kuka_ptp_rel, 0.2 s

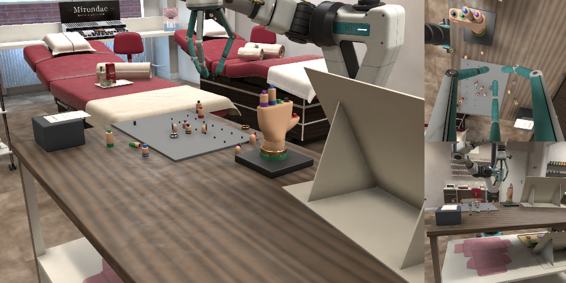R joints 119 35 -92 88 -69 102 -102, 524 -95 1089, -3 3 -100, 91 -40 -4, 35, tips 0 -24 200, 20 12 199, -20 11 199. Torso joints 279. Base. Camera 1196 757 1285, -59 -74 -33, -78 63 -2

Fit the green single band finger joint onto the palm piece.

PTP_REL {A1 0.89, A2 3.13, A3 -2.59, A4 -2.05, A5 -1.27, A6 -0.76, A7 0.11}
GRIP(34.2)
SET_torso({t1 -3.3})
